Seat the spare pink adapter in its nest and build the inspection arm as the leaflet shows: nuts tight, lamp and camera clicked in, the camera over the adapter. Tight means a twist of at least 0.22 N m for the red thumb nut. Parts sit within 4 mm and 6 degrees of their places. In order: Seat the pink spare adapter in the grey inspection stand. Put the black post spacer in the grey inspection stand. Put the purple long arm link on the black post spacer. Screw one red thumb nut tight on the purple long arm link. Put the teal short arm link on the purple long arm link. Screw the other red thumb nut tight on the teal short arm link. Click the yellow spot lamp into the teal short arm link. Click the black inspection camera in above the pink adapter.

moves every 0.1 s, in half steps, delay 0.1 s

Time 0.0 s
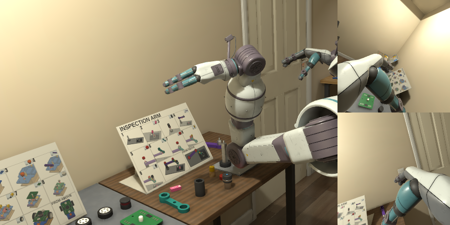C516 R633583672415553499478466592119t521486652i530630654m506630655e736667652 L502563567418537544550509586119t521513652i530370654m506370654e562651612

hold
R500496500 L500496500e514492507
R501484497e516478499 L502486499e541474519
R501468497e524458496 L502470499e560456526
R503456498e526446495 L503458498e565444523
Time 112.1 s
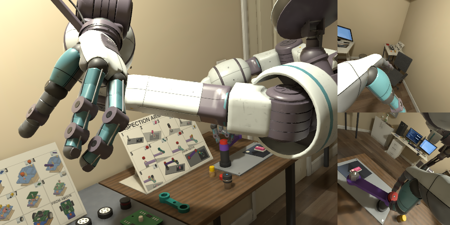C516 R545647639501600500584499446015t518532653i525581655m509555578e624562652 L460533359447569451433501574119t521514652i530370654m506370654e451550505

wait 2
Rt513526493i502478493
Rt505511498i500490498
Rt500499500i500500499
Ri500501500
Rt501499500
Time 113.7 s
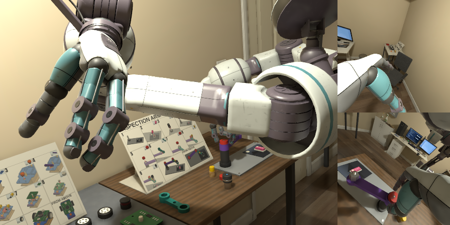C516 R545647639501600500584499445029t521524653i522592655m509555590e625562652 L460533359447569451433501574119t521514652i530370654m506370654e451550505

hold
Ri500501500m500500501
Rt500493502i501509502m499501507
Rt500481502i503518502m498509532
Rt500470500i506529500m497538555
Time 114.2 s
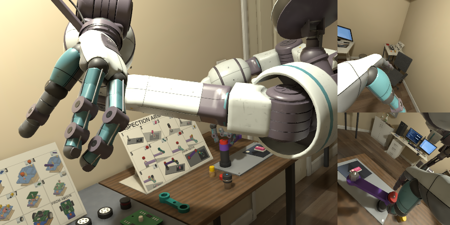C516 R545647639501600500584499445041t521516655i523601657m508554604e625562652 L460533359447569451433501574119t521514652i530370654m506370654e451550505

Rt501474498i510528497m500564550
Rt500480497m502559528
Ri506508498m501545512
Rm502521500
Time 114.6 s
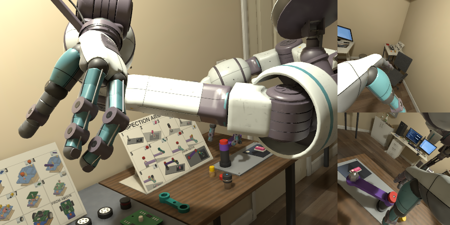C516 R545648639501600500584499445117t521487652i533629654m508620655e624562652 L460533359447569451433501574119t521514652i530370654m506370654e451550505

Ri501501500
hold
Rm500501500
hold
hold
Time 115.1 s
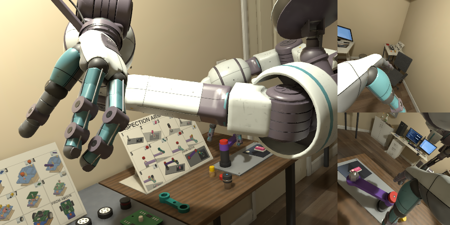C516 R545647639501600500584499445119t521486652i534630654m509630654e625562652 L460533359447569451433501574119t521514652i530370654m506370654e451550505

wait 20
R500488500t500506501i500496501m500498500
R501474498500502500500t500510501i500493501m500495500
R496458494500508500500t500512501i500490500m500491500
R486454488500516500500t500511500i500490500m500490500
R458462470503530499500t500510500i500490500m500489500
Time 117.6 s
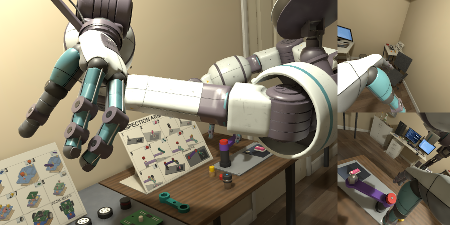C516 R544641638501600500582499442103t521498653i534620655m509623654e625558652 L460533359447569451433501574119t521514652i530370654m506370654e451550505

R434478450503544497500t500510500i500490500m500489500
R421492440502550494500t500511500i500490500m500489500e448500485
R417504439501552496500t500507500i500490500m500489500e446502485
R416510436501554496500t500505500i500495500m500489500
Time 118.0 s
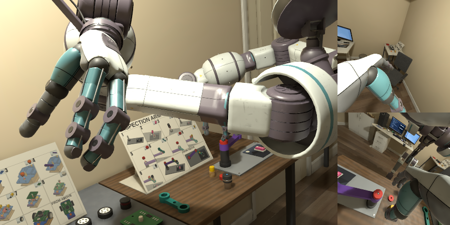C516 R531637627504600502559499419077t522511653i534607655m509609654e614558649 L460533359447569451433501574119t521514652i530370654m506370654e451550505

R418514435501554496500t500504500i500495500m500495500
R420516436501552496500t500504500i500496500m500495500
R420518437501552498500t500502500i500498500m500499500
R420522437499554497500t500510500i500495500m500494500
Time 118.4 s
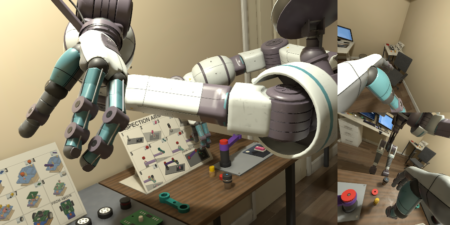C516 R514640614510600501524499403065t522515653i534601655m509601654e604561646 L460533359447569451433501574119t521514652i530370654m506370654e451550505

R420524437499554497500t500501500i500499500m500499500
R421528438499554497500t500506500i500496500m500497500e467508485
R421530438499552497500t500496500i500501500m500502500
R425532440499552497500m500501500
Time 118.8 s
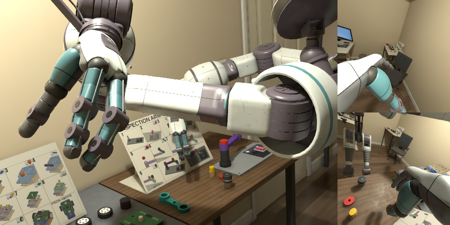C516 R497645600514599497484499401057t522520653i534598655m509598654e595563642 L460533359447569451433501574119t521514652i530370654m506370654e451550505

R428536439498554499500
R430540439498554499500
R433548441496552499500
R444552447496550499500
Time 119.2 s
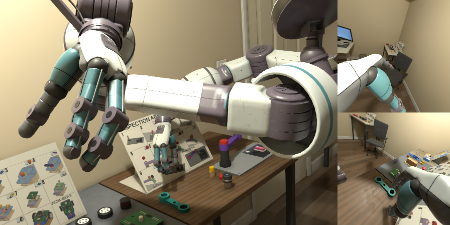C516 R482652587516598490448500414062t521517653i534599655m509599654e587565637 L460533359447569451433501574119t521514652i530370654m506370654e451550505

R458556455498544499500
R476548469497534501500
R490538481499522504500
R500522496499512502500
